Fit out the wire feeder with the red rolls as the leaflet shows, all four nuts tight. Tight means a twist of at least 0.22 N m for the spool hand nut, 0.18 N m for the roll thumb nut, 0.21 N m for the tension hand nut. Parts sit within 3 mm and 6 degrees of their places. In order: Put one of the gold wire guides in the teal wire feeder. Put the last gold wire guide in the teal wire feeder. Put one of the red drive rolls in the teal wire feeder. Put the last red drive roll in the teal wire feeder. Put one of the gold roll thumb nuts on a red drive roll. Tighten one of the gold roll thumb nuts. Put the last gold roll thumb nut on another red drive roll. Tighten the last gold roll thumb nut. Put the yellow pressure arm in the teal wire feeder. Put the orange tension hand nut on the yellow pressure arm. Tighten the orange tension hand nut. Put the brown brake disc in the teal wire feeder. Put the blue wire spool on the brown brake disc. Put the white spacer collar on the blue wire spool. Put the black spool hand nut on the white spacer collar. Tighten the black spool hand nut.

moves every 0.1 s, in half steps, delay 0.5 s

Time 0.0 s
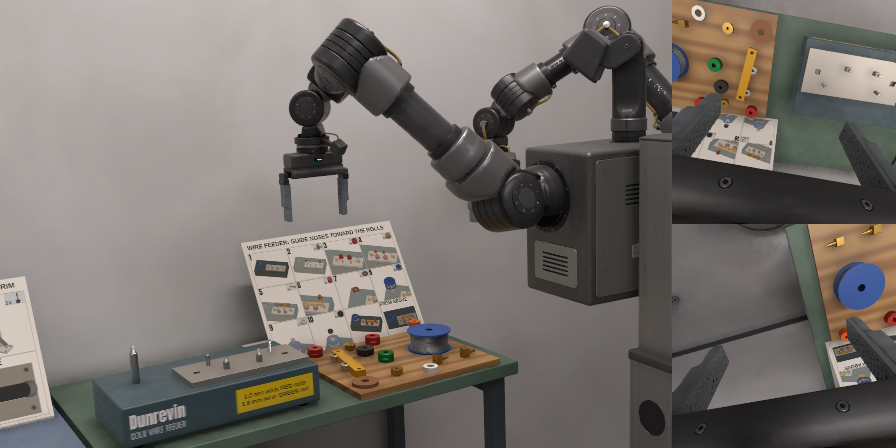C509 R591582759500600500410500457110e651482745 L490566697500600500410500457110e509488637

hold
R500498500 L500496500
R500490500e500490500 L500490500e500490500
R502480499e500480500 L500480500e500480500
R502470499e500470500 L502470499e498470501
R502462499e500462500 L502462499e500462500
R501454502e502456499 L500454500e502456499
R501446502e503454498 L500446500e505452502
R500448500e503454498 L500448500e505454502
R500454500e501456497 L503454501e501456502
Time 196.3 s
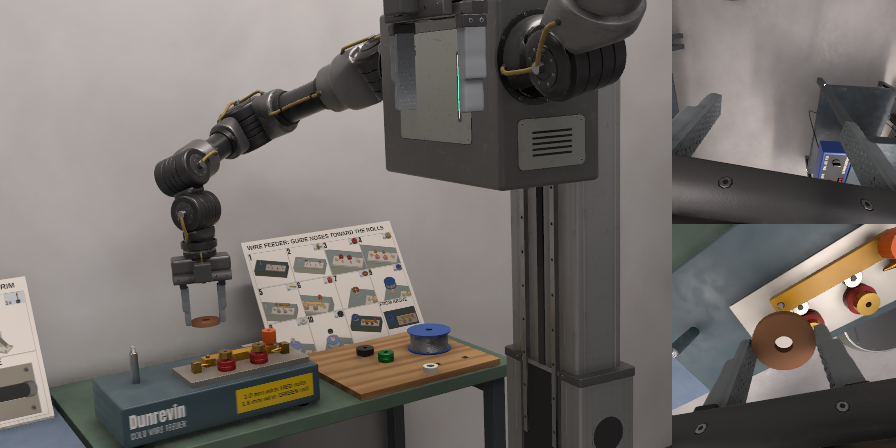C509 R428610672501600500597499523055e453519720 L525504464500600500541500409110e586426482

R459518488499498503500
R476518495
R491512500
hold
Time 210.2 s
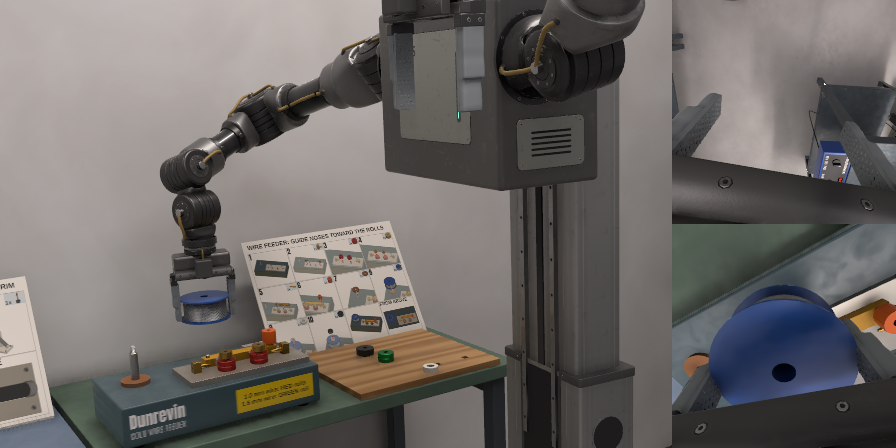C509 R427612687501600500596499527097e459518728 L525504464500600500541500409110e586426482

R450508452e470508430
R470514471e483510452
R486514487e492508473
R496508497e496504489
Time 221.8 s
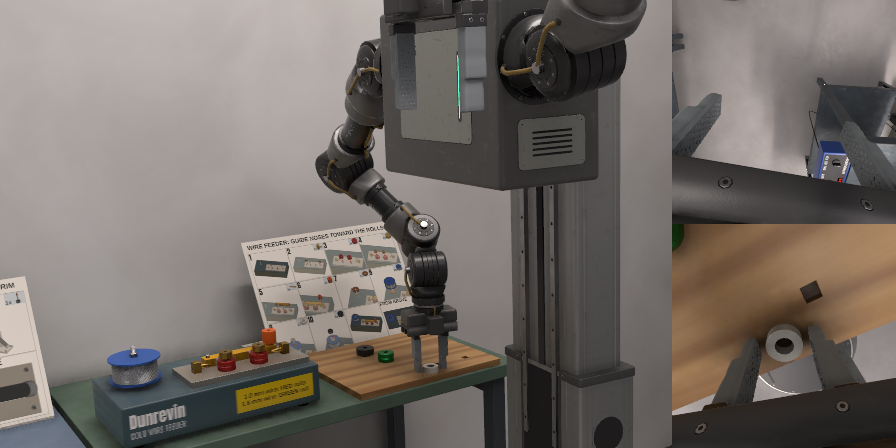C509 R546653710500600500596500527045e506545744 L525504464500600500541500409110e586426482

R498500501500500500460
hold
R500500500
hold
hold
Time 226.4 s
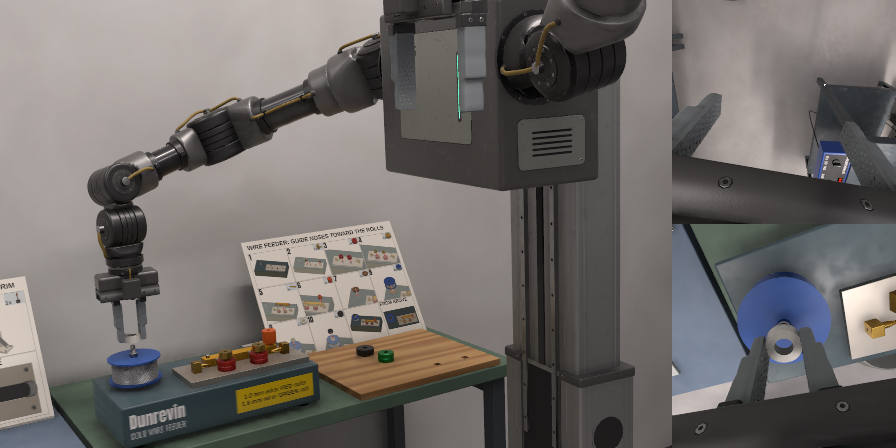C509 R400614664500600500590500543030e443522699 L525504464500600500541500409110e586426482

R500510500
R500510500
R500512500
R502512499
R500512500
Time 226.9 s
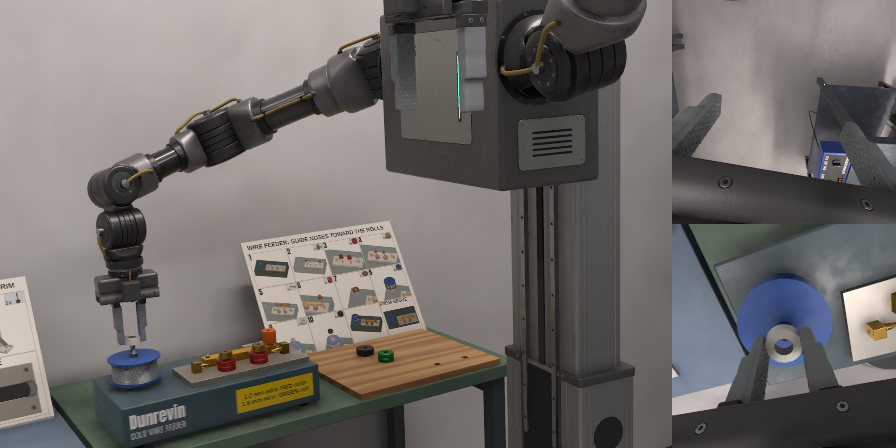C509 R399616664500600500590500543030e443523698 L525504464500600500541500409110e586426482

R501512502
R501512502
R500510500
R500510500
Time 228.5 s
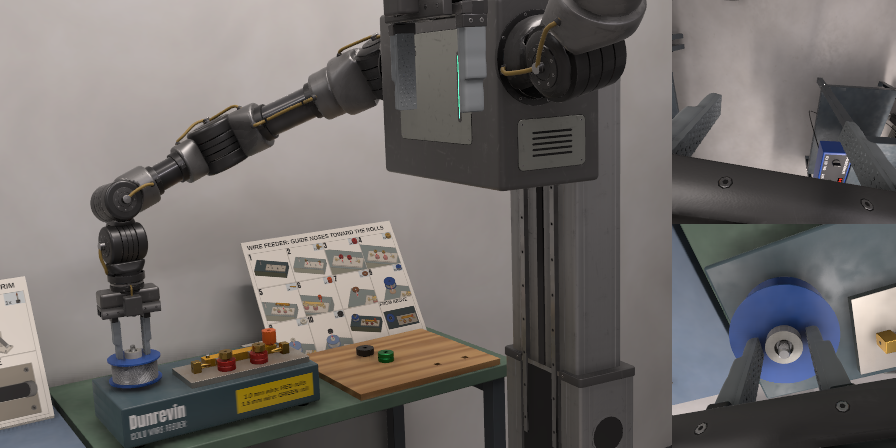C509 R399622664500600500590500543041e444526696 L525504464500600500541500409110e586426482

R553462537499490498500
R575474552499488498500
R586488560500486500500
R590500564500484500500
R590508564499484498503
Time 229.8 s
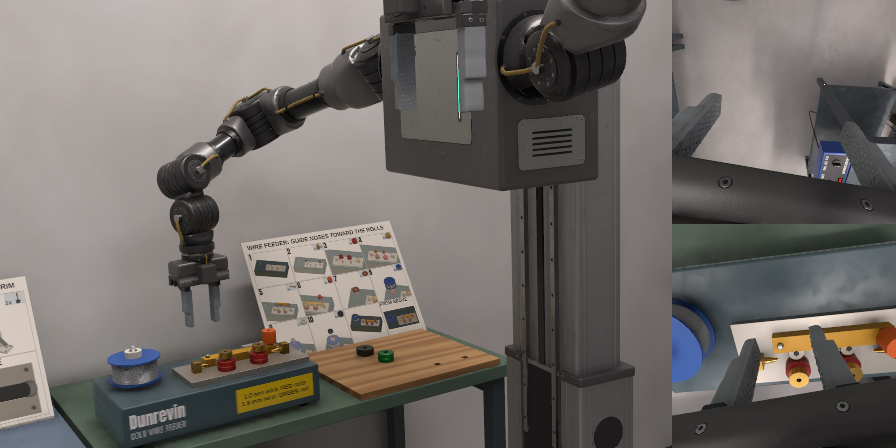C509 R433615687500600500580500561046e462517732 L525504464500600500541500409110e586426482

R587526562500484500500
R586528560500486500503
R587528562500486500500
R586530560498484501500
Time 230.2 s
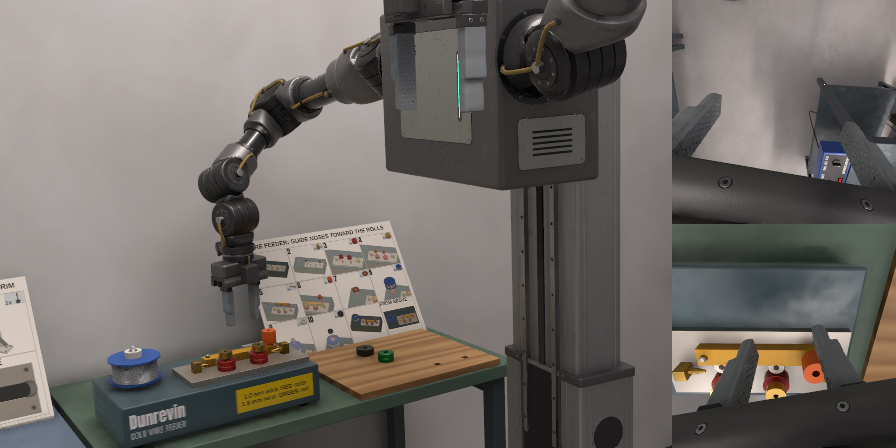C509 R451619700500600500572500569051e473511744 L525504464500600500541500409110e586426482

R587532562500484500500
R586532560500486500500
R584532561500486500500
R581534560498484501500
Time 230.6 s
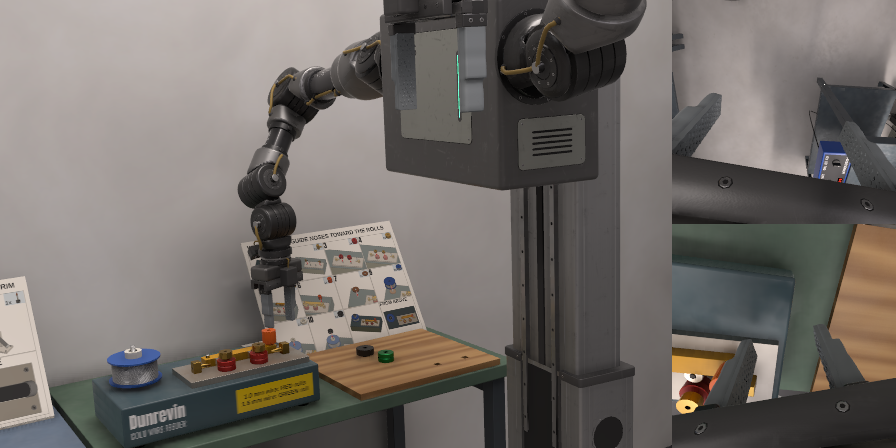C509 R469625713500600500564500577054e482506750 L525504464500600500541500409110e586426482

R579538557498486501500
R575538552500488500500
R562536541500488500500
R548534533501490502500
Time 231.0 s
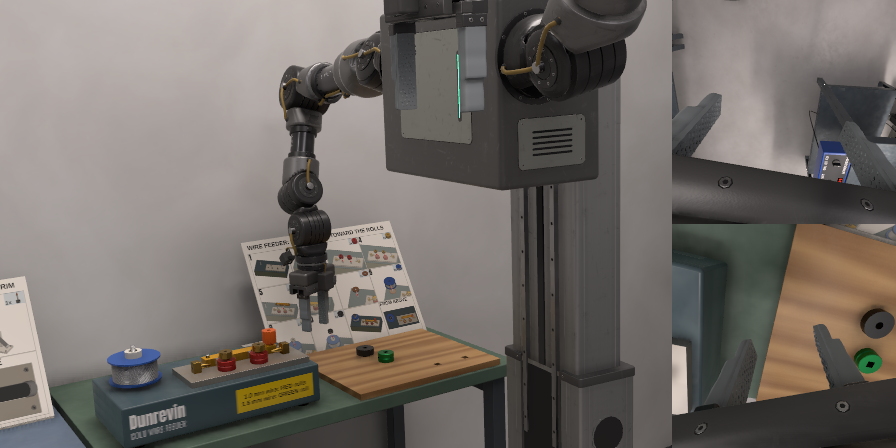C509 R488631726500600500555500584054e487504753 L525504464500600500541500409110e586426482

R530528522
R517520511500498500500e498526492
R506510503
hold
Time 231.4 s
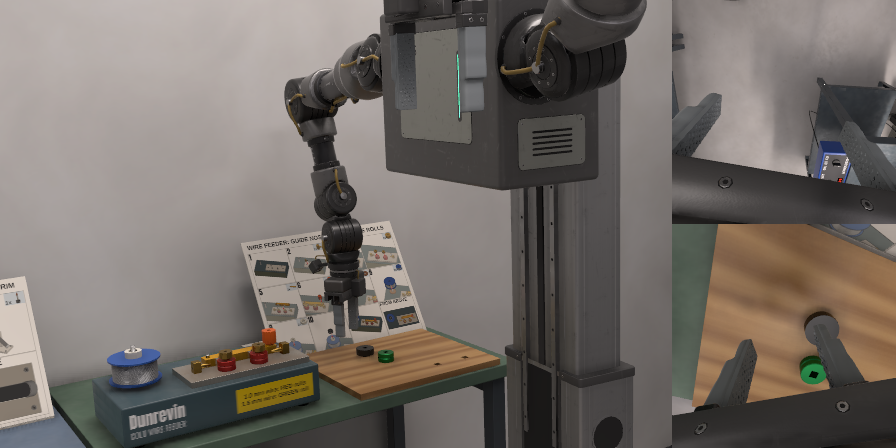C509 R506640739500600500545500589054e490511753 L525504464500600500541500409110e586426482

hold
R500500500
hold
R500508500
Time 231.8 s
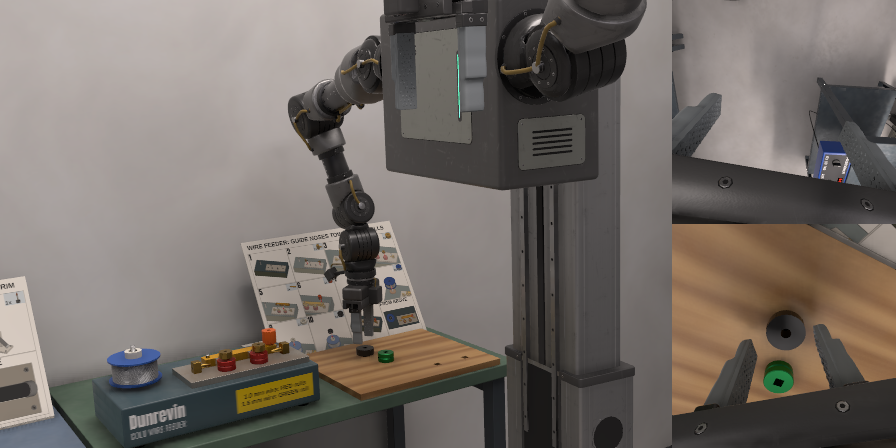C509 R512645743500600500541500591054e491517752 L525504464500600500541500409110e586426482

R500518500
R502526499
R502528499
R500526500
R500520500
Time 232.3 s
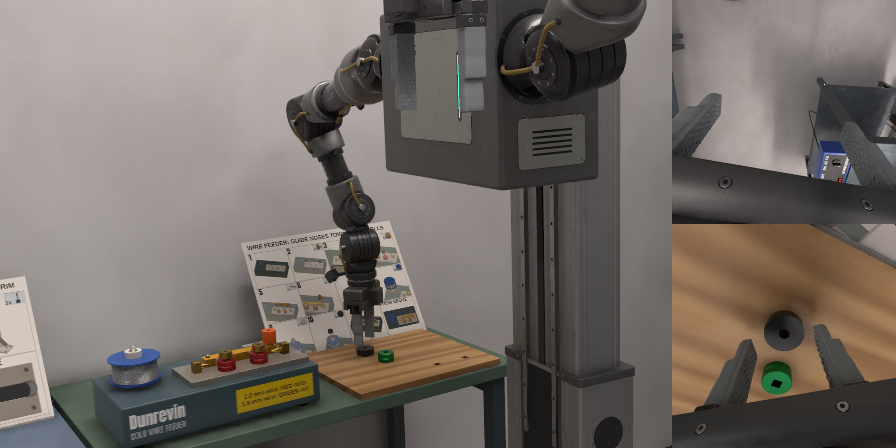C509 R512645743500600500541500591054e491517752 L525504464500600500541500409110e586426482

R500510500
R500504500
hold
R500500500500500500460
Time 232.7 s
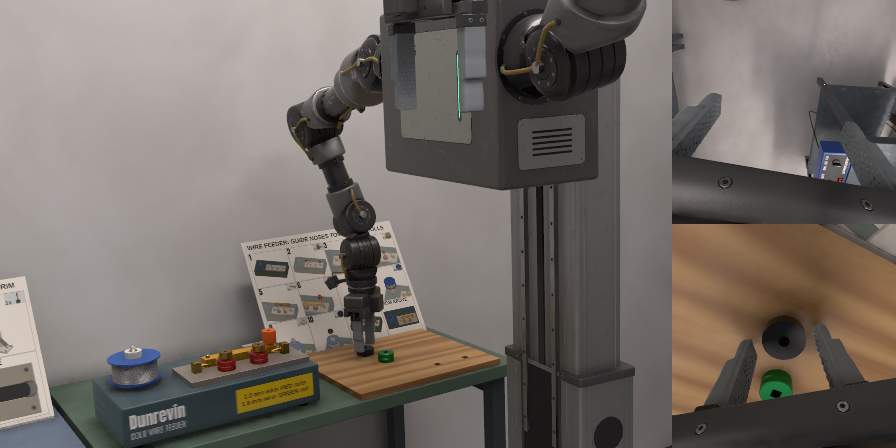C509 R512650743500600500541500591054e491521751 L525504464500600500541500409110e586426482

R500500500500500500460
R500500500500500500460
R500500500500500500460
hold
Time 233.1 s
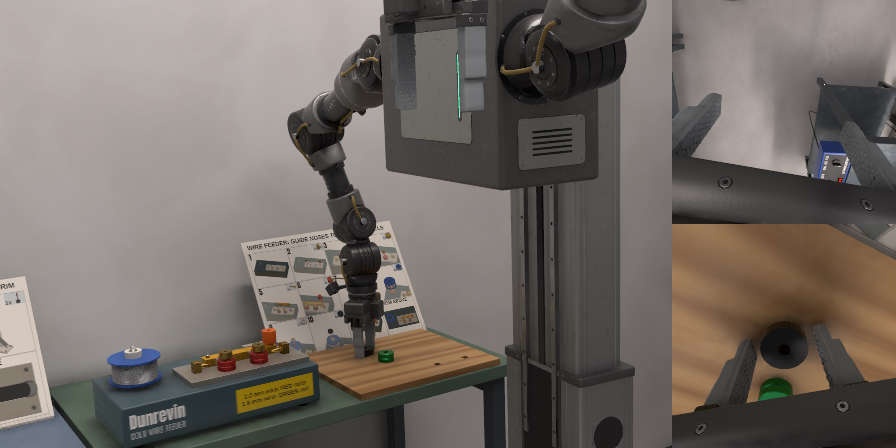C509 R512653743500600500541500591054e491524750 L525504464500600500541500409110e586426482

hold
hold
hold
hold
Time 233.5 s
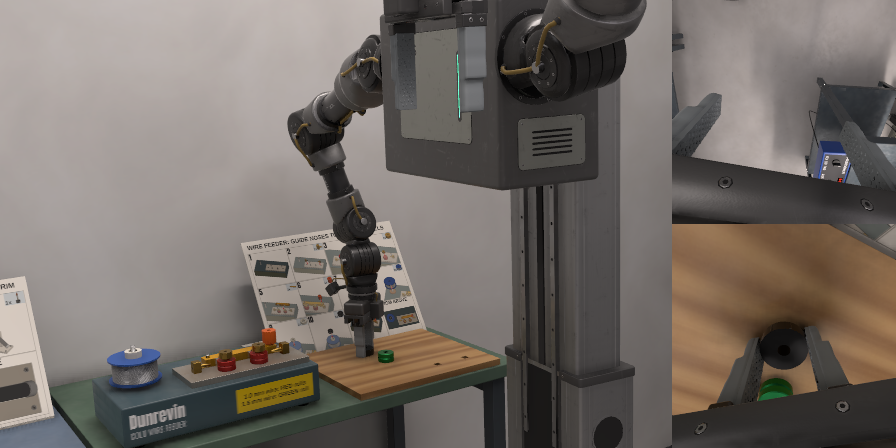C509 R512653743500600500541500591039e491524750 L525504464500600500541500409110e586426482

R492484498500496500500
R482468492500490500500
R461460483500482500500
R442458473500474500500
R426458466500466500500
R416458460500460500500
R411460455500456500500
R410462454500456500500
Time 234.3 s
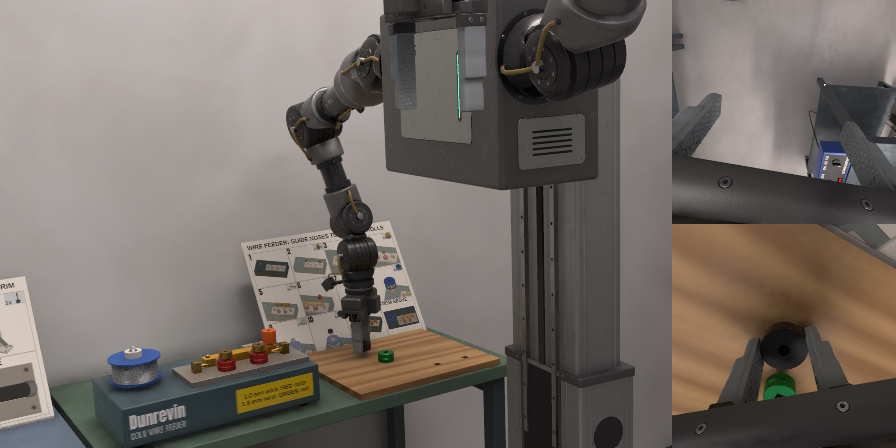C509 R509649742500600500537500593039e490521751 L525504464500600500541500409110e586426482

R409464452500456500500
R411466451500456500500
R412468448499456498500
R411468447500454500500
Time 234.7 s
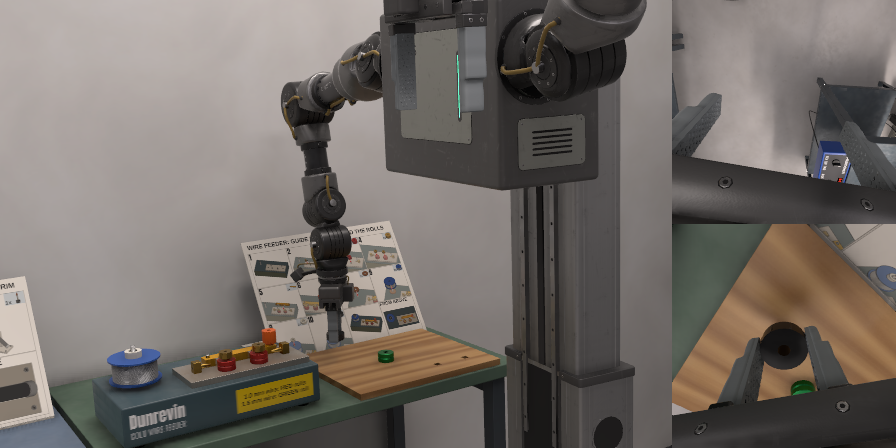C509 R493640734500600500512500599039e487511752 L525504464500600500541500409110e586426482

R410470445500454500500
R413472443502456499500
R412472441502456499500
R414472440500454500500
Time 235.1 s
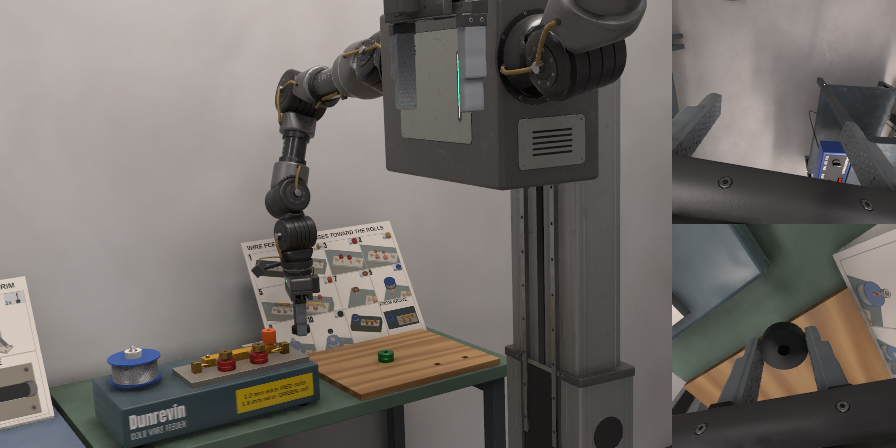C509 R475633724499600500480500598039e485506752 L525504464500600500541500409110e586426482

R415472437500454500500e451516461
R417474436500454500500e444514453
R416474435500454500500
R420476434500456500500
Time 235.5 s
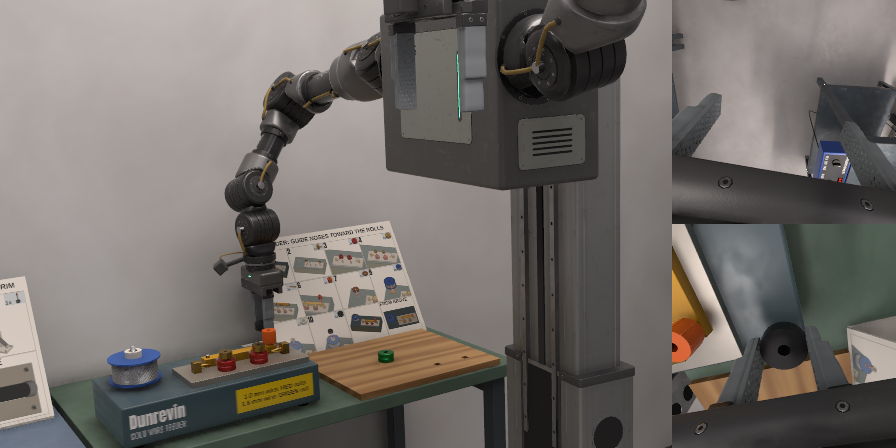C509 R456626713500600500449500586039e479509748 L525504464500600500541500409110e586426482

R421476432500456500500
R420478430501454502500
R422480429501454502500
R423480426500454500500
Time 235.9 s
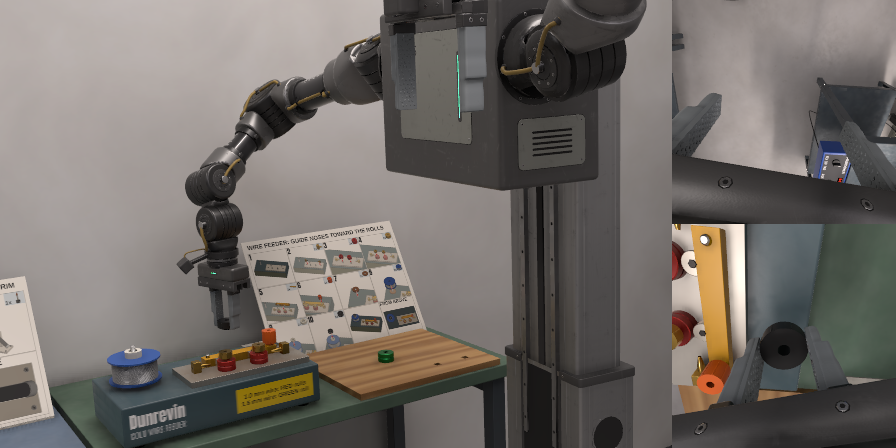C509 R438620700500600500423500564039e469512740 L525504464500600500541500409110e586426482

R425484427500456500500
R429488430501458502500
R441494439501462502500
R452498451500470500500
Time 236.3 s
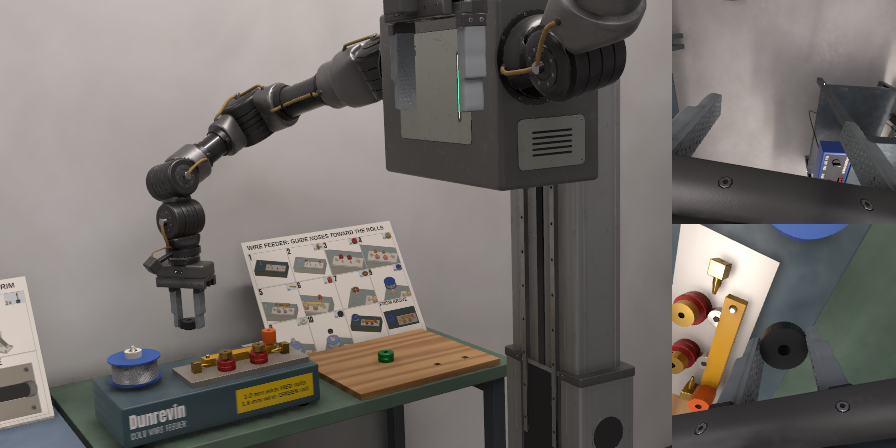C509 R421616686500600500406500535039e457515727 L525504464500600500541500409110e586426482

R467504466500480500500
R480510481501488502500
R492508490
hold
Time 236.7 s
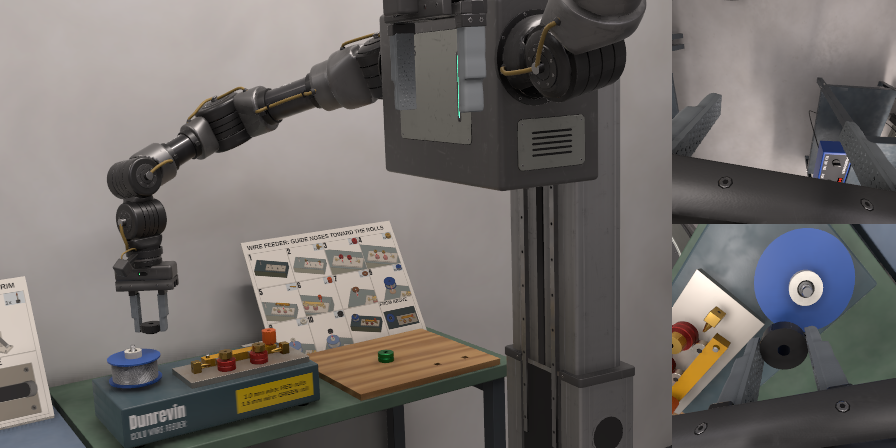C509 R406613671500600500400500504039e446517710 L525504464500600500541500409110e586426482

hold
hold
R501502502
R499508503
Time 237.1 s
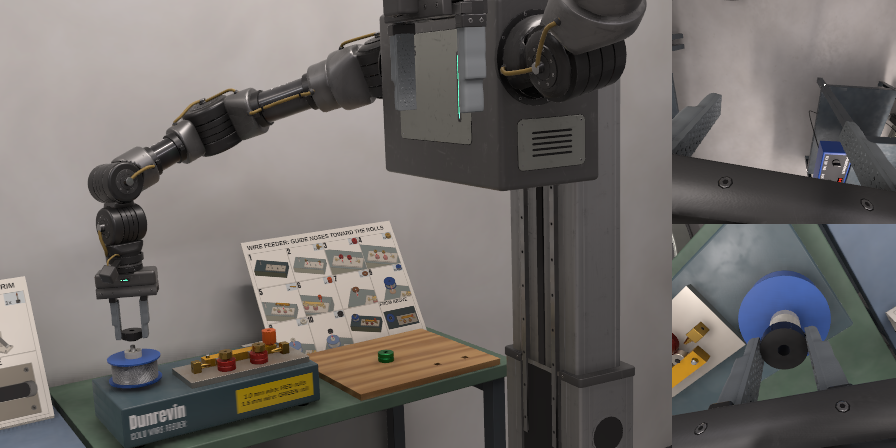C509 R400614664500600500400500491039e442517699 L525504464500600500541500409110e586426482

R499510503
R501512502
R500512500
R500512500
R500512500
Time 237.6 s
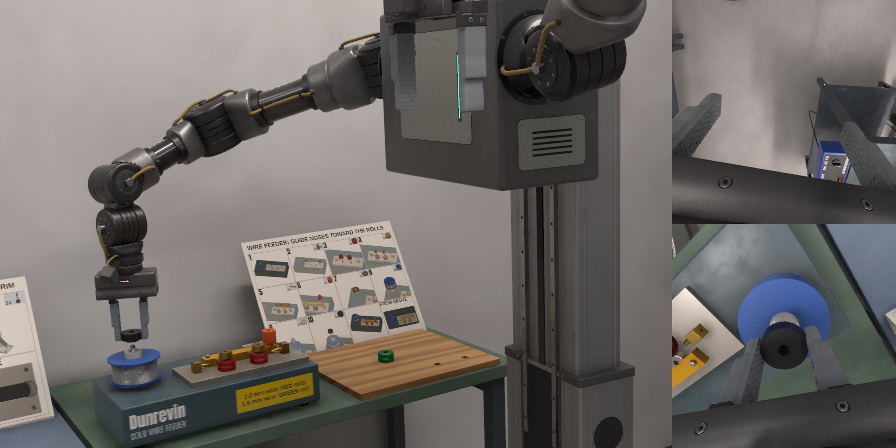C509 R400614664500600500400500491039e442518698 L525504464500600500541500409110e586426482

R500512500
R500500500
hold
hold
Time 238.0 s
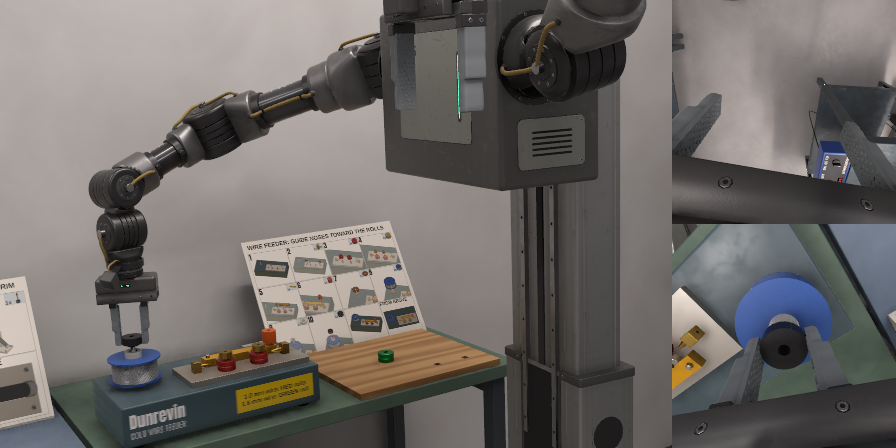C509 R399616664500600500400500491039e442519698 L525504464500600500541500409110e586426482

hold
hold
hold
R501500502500544500500
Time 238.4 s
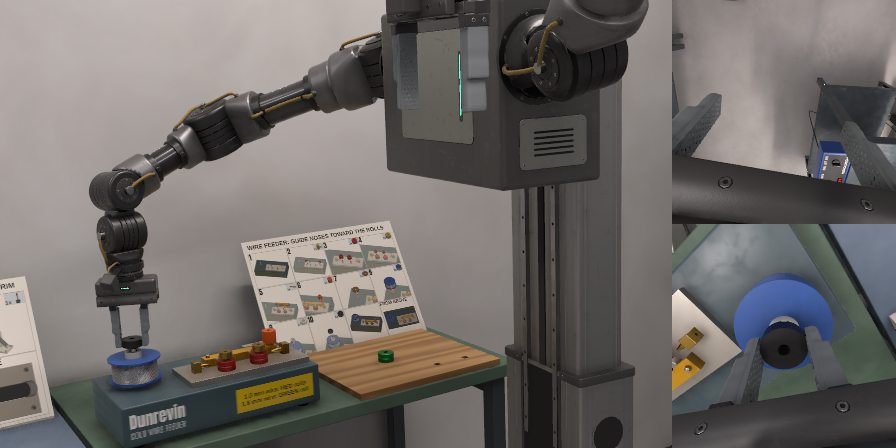C509 R400617664500600500400500491039e442519697 L526504464500600500541500409110e586426482

R501500502500590500500
R501500502500614500500
R501500502500614500500
R500500500500614500500
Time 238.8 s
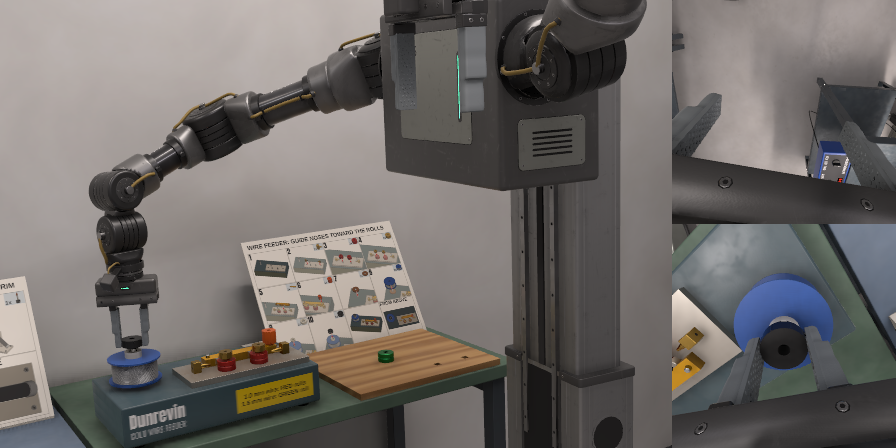C509 R400617664500600500400500491039e442519697 L525504464500600500541500409110e586426482

R500500500500614500500
R500500500500614500500
R501500502500614500500
R501500502500614500500
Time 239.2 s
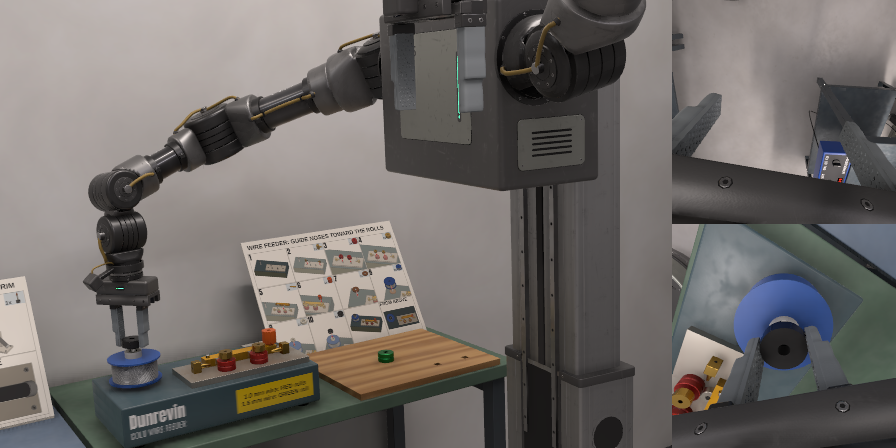C509 R400617664500600500414500550039e443523698 L525504464500600500541500409110e586426482

R501500502500614500500e502508499
R501500502500614500500
R501500502500614500500e499502498
R499500503500614500500
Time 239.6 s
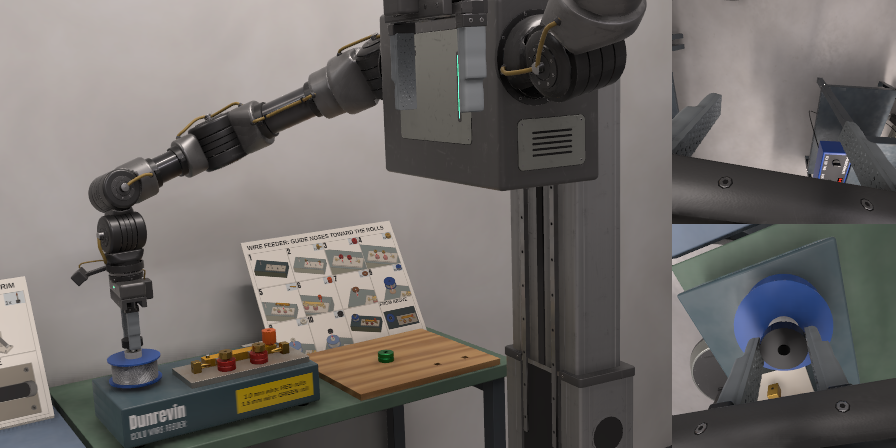C509 R400617664500600500468500595039e444526698 L525504464500600500541500409110e586426482

R501500502500614500500e497496499
R501500502500614500500
R501500502500616500500e497498499
R501500502500616500500
